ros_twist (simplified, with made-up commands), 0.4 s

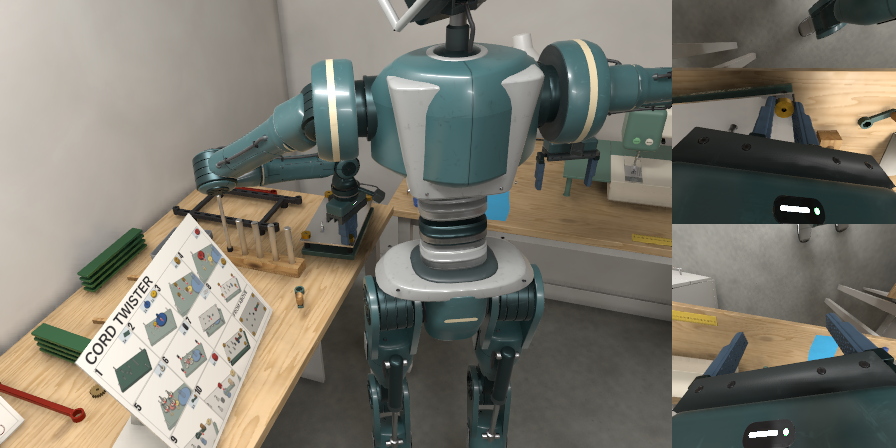R 273 -332 166, 0 0 -100, 0 100 0, 110. L 255 202 66, -1 0 -100, -80 59 1, 25. Base. Camera -903 210 869, 84 2 -55, -3 -100 -7

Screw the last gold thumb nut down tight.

right_twist: {linear: {x: 0.000, y: 0.000, z: 0.000}, angular: {x: 0.00, y: 0.00, z: 0.00}}
right_gripper: {position: 0.110}
left_twist: {linear: {x: 0.000, y: -0.001, z: -0.002}, angular: {x: 0.00, y: 0.00, z: -0.15}}
left_gripper: {position: 0.021}
cmd_vel: {linear: {x: 0.000, y: 0.000}, angular: {z: 0.000}}
